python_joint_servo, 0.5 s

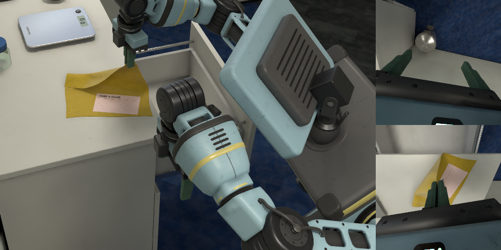R joints 15 87 42 101 91 -112 -3, 392 -568 933, 1 -1 -100, -22 98 -1, 2. L joints 148 2 -75 75 -70 110 -100, 465 -42 1069, 0 0 -100, 0 100 0, 110. Torso joints 291. Camera 813 730 2064, -30 -64 -71, -93 37 6
right.servo_j([0.255, 1.525, 0.736, 1.761, 1.590, -1.955, -0.054])
right.gripper.move(0.002)
left.servo_j([2.575, 0.035, -1.315, 1.315, -1.226, 1.915, -1.746])
left.gripper.move(0.110)
torso.move(0.291)

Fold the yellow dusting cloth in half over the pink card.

right.servo_j([0.089, 1.510, 0.850, 1.874, 1.613, -1.905, -0.202])
right.gripper.move(0.004)
left.servo_j([2.574, 0.035, -1.315, 1.316, -1.227, 1.914, -1.745])
